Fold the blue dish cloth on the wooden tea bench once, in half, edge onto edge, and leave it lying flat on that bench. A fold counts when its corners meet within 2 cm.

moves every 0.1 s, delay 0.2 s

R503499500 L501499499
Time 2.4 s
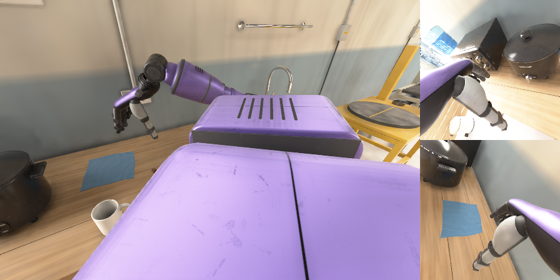C534 R409612433500600501404500529168t526481716i537682718m507683719r478684713l451681680e556584432 L329599278500600500596500473168t526519716i537318718m507317719r478316713l451319680e355551149

hold
Li502500500m501500500r500518502l500504502
Li503500500m502500500r501572489l503539511
Li504500500m503500500r503603448l510593492
Lm503500500r504587407l513606444
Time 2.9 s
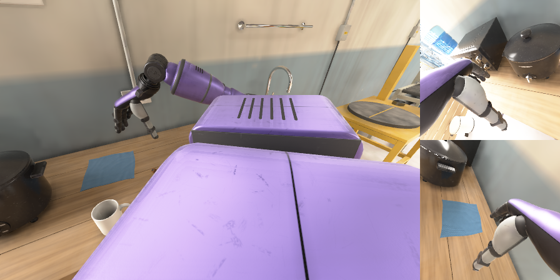C534 R409612433500600500404500528168t526481716i537682718m507683719r478684713l451681680e556584432 L329599278500600500596500473168t526519716i538318718m508317719r478328714l451323682e355551149

Lr503539419l509567421
Lr502507458l502518438
Ll500499476
R501499498 Lr500499497l500497492
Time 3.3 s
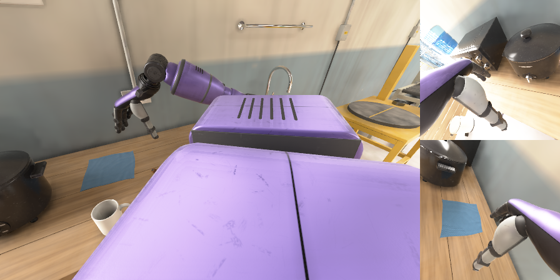C534 R409612433500600500404500528168t526481716i537682718m507683719r478684713l451681680e556584432 L329599278500600500596500473168t526519716i541318718m511317719r482430621l463435621e355551149

Lr500499498l501499495
Ri502500500m501500500r500482502l500496502 Ll501500497
Ri503500500m502500500r501428488l503461511 Ll501500498
Ri504500500m503500500r503397448l510407492
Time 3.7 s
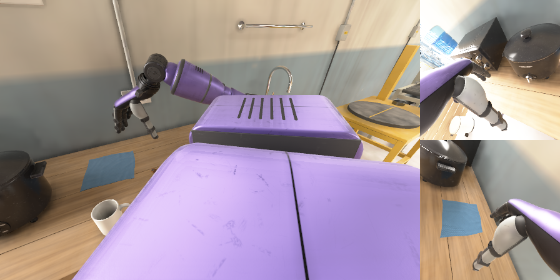C534 R409612433500600500404500528168t526481716i537682718m507683719r478683713l451681680e556584432 L329599278500600500596500473168t526519716i541318718m511317719r483429616l462432606e355551149

Rm503500500r504413407l513395443
Rr503461420l509433421
Rr502493458l502482438
Rl500501477
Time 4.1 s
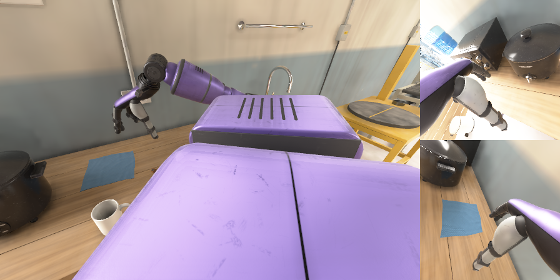C534 R409612433501600500404500529168t526481716i541682718m510683719r482570639l462571649e556584432 L329599278500600500596500473168t526519716i541318718m511317719r483429616l463432605e355551149

Rt500501500i500498501m500499500r500501497l500502490 Lt500499500i500502501m500501500
Rt500509502i500488501m500491500r500501498 L507498502500501500500t500491502i500512501m500509500
R501499497t500514502i500485501m500488500l501501496 L517498506501503500500t500486502i500515501m500512500
R501499497500499501500t500514501m500488500 L528497511501504500500t500486501m500512500
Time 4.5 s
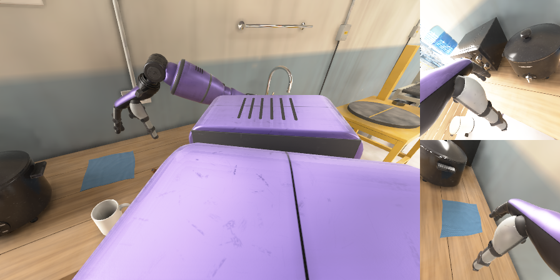C534 R409612433500600500404500528168t526481716i541681719m511683719r483570616l462568607e556584432 L329599278500600500596500473168t526519716i541319719m511317719r483429616l463432605e355551149

Ri501490499m500488500 L537497516501506500500i501510499m500512500
Ri500489500m500488500 L540496522501507500500i500511500m500512500
Ri500488500m500488500 L540498525501508499500i500512500m500512500e502504521
Rt500503498i500487500m500488500 L537499527500508498500t500497498i500513500m500512500e503503524
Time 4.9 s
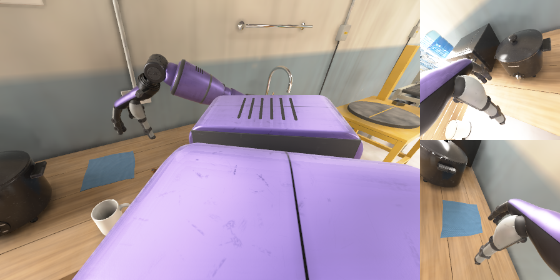C534 R409612433500600500404500528139t526499721i541663719m511666719r483571616l463568604e556584432 L342598284500600502594501466139t526501721i541337719m511334719r483429616l463432605e355552152

Rt500510500i500488500m500488500 L535500529501508498500t500490500i500512500m500512500e504505526
Rt500512500i500488500m500488500 L534500531502508499500t500488500i500512500m500512500e504508525
Rt500511500i500488500m500488500 L532502532502508499500t500489500i500512500m500512500e504508523
Rt500511500i500488500m500488500 L530503534502507499500t500489500i500512500m500512500
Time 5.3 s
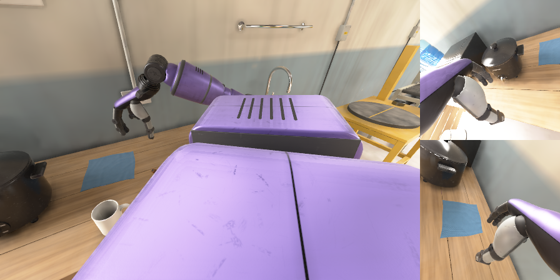C534 R408613433500600500404500528118t526504718i541646719m511650719r483571616l463568604e556585432 L358599297502600503589500455118t526496718i541353719m511350719r483429616l463432605e356552163

Rt500511500i500488500m500488500 L528502536503507499500t500489500i500512500m500512500
Rt500511500i500488500m500488500 L527504536503508499500t500489500i500512500m500512500
Rt500511500i500488500m500488500 L524505537504508499500t500489500i500512500m500512500
Rt500511500i500495500m500488500 L522507538504507499500t500489500i500505500m500512500e507513521
